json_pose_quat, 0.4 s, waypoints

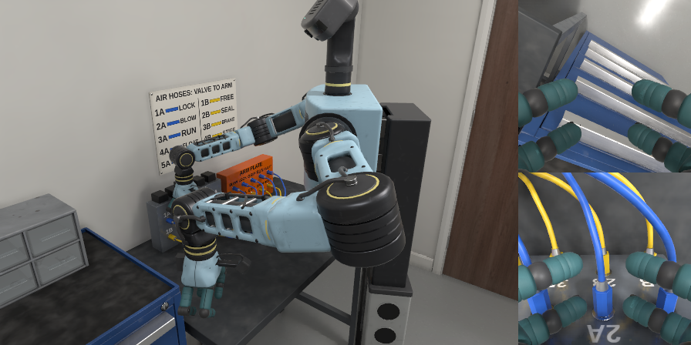R 529 -147 937, 0 0 -100, 50 87 0, 26, tips 19 -21 109, 19 21 109, -19 21 109, -19 -21 109. L 294 372 1030, 0 -1 -100, -1 100 -1, 33, tips 19 25 110, 19 -25 110, -19 -25 110, -19 25 109. Base. Camera 84 919 1549, 17 -91 -37, -99 -17 -2
{"right": {"position": [0.529, -0.147, 0.937], "rotation": [0.000, 0.258, 0.966, -0.001], "gripper": 0.026, "thumb": [0.019, -0.021, 0.109], "index": [0.019, 0.021, 0.109], "middle": [-0.019, 0.021, 0.109], "ring": [-0.019, -0.021, 0.109]}, "left": {"position": [0.294, 0.372, 1.030], "rotation": [0.000, 0.004, -1.000, 0.003], "gripper": 0.033, "thumb": [0.019, 0.025, 0.110], "index": [0.019, -0.025, 0.110], "middle": [-0.019, -0.025, 0.110], "ring": [-0.019, 0.025, 0.109]}, "base": [0.000, 0.000, 0.000]}

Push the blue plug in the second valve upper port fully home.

{"right": {"position": [0.531, -0.151, 0.918], "rotation": [0.002, 0.258, 0.966, 0.000], "gripper": 0.027, "thumb": [0.019, -0.021, 0.110], "index": [0.019, 0.022, 0.109], "middle": [-0.019, 0.022, 0.109], "ring": [-0.019, -0.022, 0.109]}, "left": {"position": [0.295, 0.372, 1.030], "gripper": 0.034, "ring": [-0.019, 0.025, 0.110]}}
